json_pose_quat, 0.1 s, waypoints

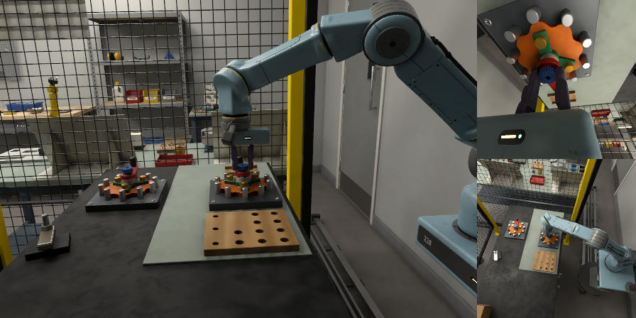R 648 -102 81, 0 0 -100, 100 -1 0, 26. Base. Camera 683 694 318, -5 -96 -27, -100 6 -3
{"arm": {"position": [0.648, -0.102, 0.081], "rotation": [0.001, -0.711, -0.704, -0.001], "gripper": 0.026}, "base": [0.000, 0.000, 0.000]}

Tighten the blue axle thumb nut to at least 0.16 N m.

{"arm": {"position": [0.649, -0.103, 0.082], "rotation": [0.001, -0.742, -0.670, -0.002], "gripper": 0.000}}
